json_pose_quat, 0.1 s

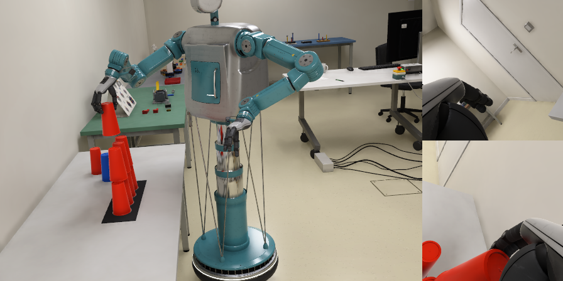R 575 -122 421, -1 0 -100, 100 4 -1, 52, tips 15 11 124, 21 78 125, 4 77 125. L 401 435 293, 45 21 -87, -78 -37 -50, 96, tips 15 12 123, 21 -106 124, 4 -106 125. Base. Camera 1474 1516 826, -64 -71 -30, -72 69 -7
{"right": {"position": [0.575, -0.122, 0.421], "rotation": [0.004, -0.691, -0.723, 0.003], "gripper": 0.052, "thumb": [0.015, 0.011, 0.124], "index": [0.021, 0.078, 0.125], "middle": [0.004, 0.077, 0.125]}, "left": {"position": [0.401, 0.435, 0.293], "rotation": [0.219, -0.815, 0.519, -0.139], "gripper": 0.096, "thumb": [0.015, 0.012, 0.123], "index": [0.021, -0.106, 0.124], "middle": [0.004, -0.106, 0.125]}, "base": [0.000, 0.000, 0.000]}

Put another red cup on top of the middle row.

{"right": {"position": [0.587, -0.079, 0.416], "rotation": [0.003, -0.688, -0.726, 0.000], "gripper": 0.037, "thumb": [0.015, 0.016, 0.124], "index": [0.021, 0.074, 0.125]}, "left": {"rotation": [0.219, -0.814, 0.519, -0.139]}}
